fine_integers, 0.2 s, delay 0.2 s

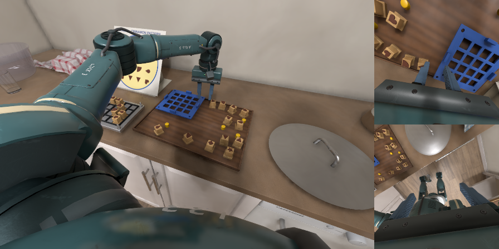R 323 -140 1361, 0 0 -100, 0 -100 0, 110. L 577 314 987, -1 0 -100, -38 92 0, 36. Base. Head 37 44. Camera 95 49 1346, 57 43 -70, 60 -80 0
32339,-13951,136119,31411,16,22,11000,57695,31385,98683,6112,-30694,-24,3582,0,0,0,6412,7731

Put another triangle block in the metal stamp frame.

32335,-13968,136114,31420,14,8,11000,60900,28657,97491,6256,-30748,-55,3582,3,1,1,6410,7729
